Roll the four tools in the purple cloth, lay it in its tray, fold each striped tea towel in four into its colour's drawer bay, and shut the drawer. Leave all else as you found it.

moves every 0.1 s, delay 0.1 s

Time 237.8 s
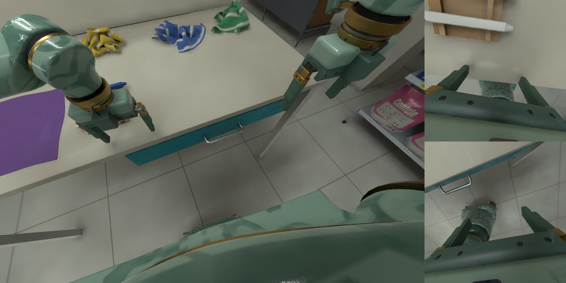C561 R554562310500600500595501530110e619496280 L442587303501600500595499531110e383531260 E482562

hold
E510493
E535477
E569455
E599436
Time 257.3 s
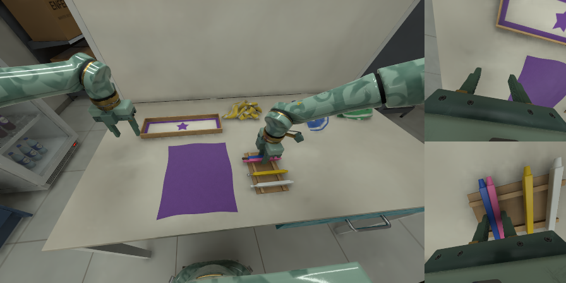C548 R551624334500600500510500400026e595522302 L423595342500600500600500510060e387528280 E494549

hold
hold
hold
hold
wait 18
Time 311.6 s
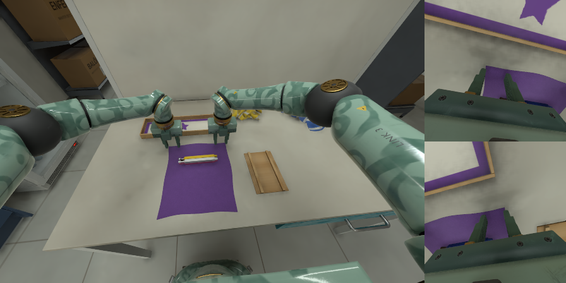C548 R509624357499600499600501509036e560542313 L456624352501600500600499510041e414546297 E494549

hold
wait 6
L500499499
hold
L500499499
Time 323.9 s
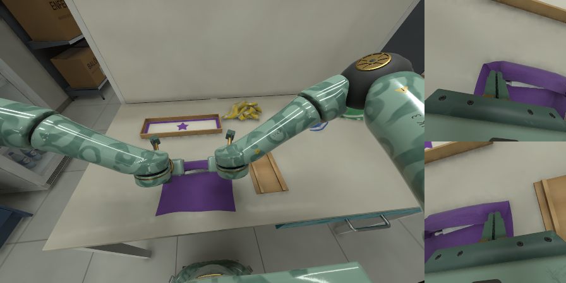C548 R509620326496587549599499510002e569531312 L462619321495587549600500510002e404532292 E494549

R503500496 L499499495499499501500
R503500495499501499500 L499499494
R503499495 L499500493498500500500
R503499496499501499500 L499500493
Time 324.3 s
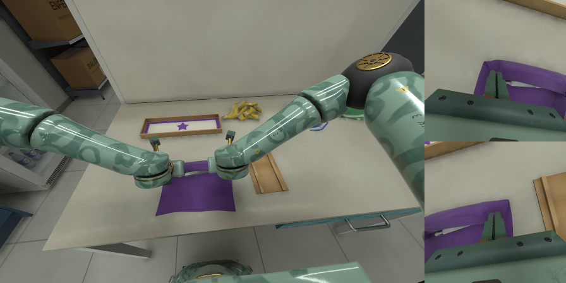C548 R509620324496588547600499510002e569531312 L462619319495588548599500510002e404532293 E494549

R503500496 L499500494
R503501496499501499500 L499501495499499501500
R502502496498500499500 L499503495498499501500
R502503497 L499504495498499501500
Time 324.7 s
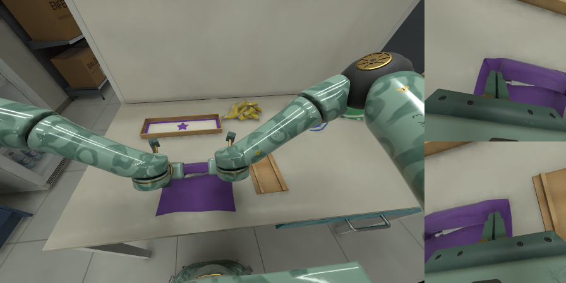C548 R510620322496589546600499509002e569531312 L462619317495588547600500510002e404532292 E494549

R503504497499501499500 L499505496498499501500
R503505497499501499500 L499505496
R502505497498501499500 L498505495499500500500
R502504498 L498504496499500500500
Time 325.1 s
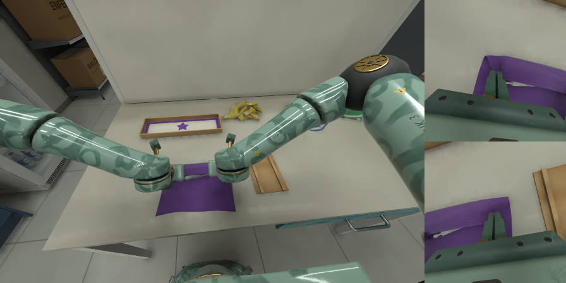C548 R510621321497590544600499509002e569532312 L463621315495589544599501511002e405533293 E494549

R502502499 L498503497
L499502498499499501500
R503501500
hold
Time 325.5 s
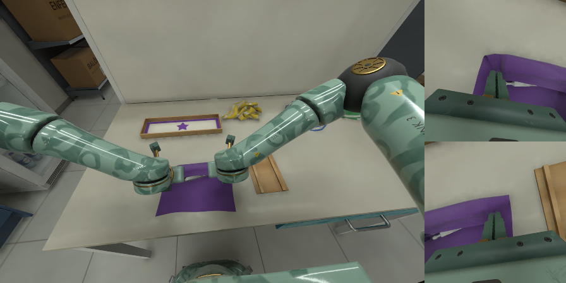C548 R510622320497590543600499509002e569533312 L463622314495590543599500510002e404534293 E494549

hold
R504500500500500500507 L497500499500500500507
R506500500500500500520 L495500499500500500520
R506499500 L495499499499500500500
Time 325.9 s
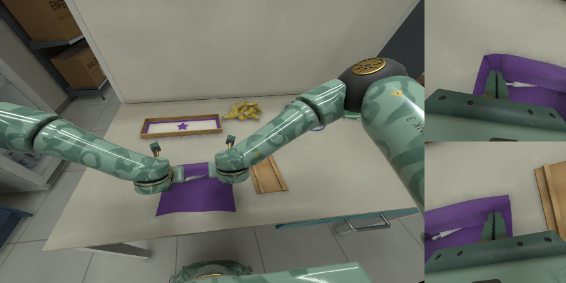C548 R511623320496590543600500509021e570533312 L462623314496590543599500510021e403534292 E494549

R506498500499500500508 L496499499499500500508
R506499500 L496499499
R505499499499500500503 L496499498499500500503
R504497498499500500500 L496497497498500500500
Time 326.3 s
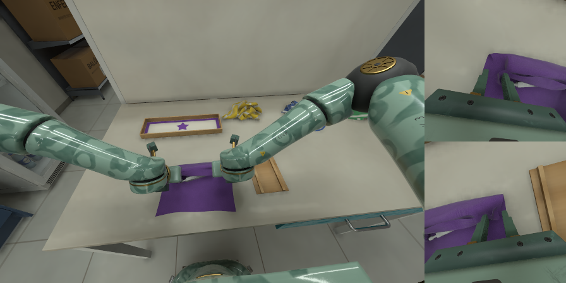C548 R513623320496591542600500509030e573532312 L460622314496590543599500510030e402534291 E494549

R504494497498500500500 L496494497498500500500
R504490496497500500500 L497490496497500500500
R504488495496500500503 L497488495496500499503
R503488494496500500500 L498487494495500499500
